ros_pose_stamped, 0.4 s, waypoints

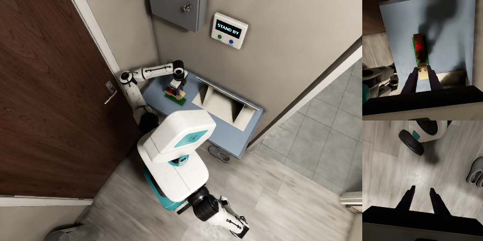R 190 -340 440, 0 0 -100, 87 50 0, 50. L 361 414 997, 0 0 -100, 93 38 0, 31. Base. Camera -14 -182 2128, 21 34 -92, 82 -57 -2
right_pose: {position: {x: 0.1903, y: -0.3403, z: 0.4402}, orientation: {x: -0.501, y: -0.866, z: 0.000, w: 0.000}}
right_gripper: {position: 0.0500}
left_pose: {position: {x: 0.3607, y: 0.4140, z: 0.9965}, orientation: {x: 0.557, y: 0.830, z: -0.001, w: 0.001}}
left_gripper: {position: 0.0306}
base: {forward: 0.0000, left: 0.0000, turn_left: 0.000}

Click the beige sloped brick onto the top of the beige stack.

right_pose: {position: {x: 0.1903, y: -0.3401, z: 0.4403}, orientation: {x: -0.501, y: -0.866, z: 0.001, w: 0.000}}
left_pose: {position: {x: 0.3603, y: 0.4150, z: 0.9979}, orientation: {x: 0.558, y: 0.830, z: -0.002, w: 0.001}}
left_gripper: {position: 0.0000}
